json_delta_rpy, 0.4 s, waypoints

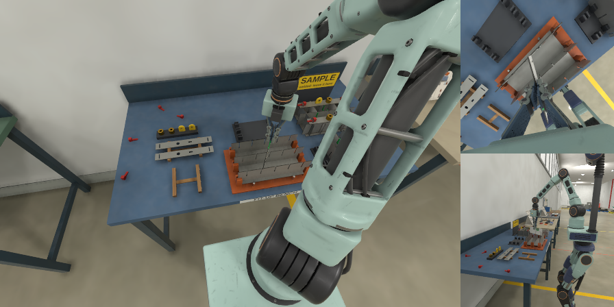R 430 -124 179, 0 -1 -100, -50 -87 1, 2. Base. Camera -8 120 730, 58 -12 -81, -20 -98 0

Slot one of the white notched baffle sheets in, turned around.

{"arm": {"position": {"x": 7.8, "y": 48.5, "z": -7.5}, "rotation": {"roll": 0.8, "pitch": 0.1, "yaw": 28.8}, "grip": 0.00}, "base": {"forward": -0.2, "left": 0.0, "turn_left": 0.0}}
